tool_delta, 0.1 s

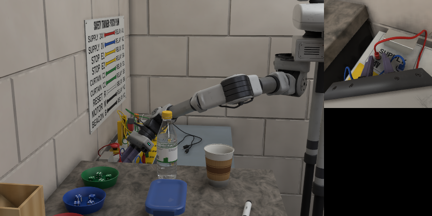R -147 575 1428, -63 67 -40, -53 0 85, 25. Base. Camera 641, 0 25 97, 100 0 0

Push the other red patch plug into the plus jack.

R500502467496496504500 B500500500
